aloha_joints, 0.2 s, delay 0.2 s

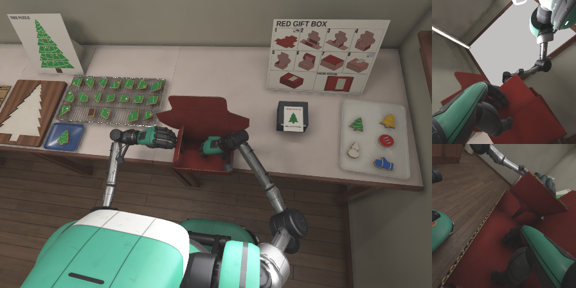R joints 39 27 -38 98 68 -80 -47, 461 -45 817, 1 1 -100, 5 100 1, 64, tips 15 6 124, 21 85 125, 4 85 125, -13 87 122, -27 89 109. L joints 23 21 -1 85 112 -90 -80, 463 121 903, 1 -81 -59, 0 59 -81, 29, tips 15 -25 124, 21 -69 125, 4 -69 125, -13 -70 122, -27 -72 109. Torso joints 238. Base. Camera 149 -210 1764, 36 16 -92, 13 -98 -12
[0.402, 0.367, -0.022, 1.483, 1.954, -1.567, -1.396, 0.31, 0.015, -0.025, 0.124, 0.021, -0.069, 0.125, 0.004, -0.069, 0.125, -0.013, -0.070, 0.122, -0.027, -0.072, 0.109, 0.688, 0.480, -0.664, 1.710, 1.195, -1.393, -0.819, 0.66, 0.015, 0.006, 0.124, 0.021, 0.085, 0.125, 0.004, 0.085, 0.125, -0.013, 0.087, 0.122, -0.027, 0.089, 0.109, 0.238, 0.000, 0.000, 0.000]

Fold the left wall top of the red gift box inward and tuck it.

[0.438, 0.405, -0.085, 1.543, 1.845, -1.525, -1.321, 0.32, 0.015, -0.025, 0.124, 0.021, -0.071, 0.125, 0.004, -0.070, 0.125, -0.013, -0.070, 0.122, -0.027, -0.072, 0.109, 0.671, 0.479, -0.668, 1.687, 1.196, -1.375, -0.845, 0.64, 0.015, 0.009, 0.124, 0.021, 0.085, 0.126, 0.004, 0.085, 0.125, -0.013, 0.087, 0.121, -0.027, 0.090, 0.109, 0.237, 0.000, 0.000, 0.000]
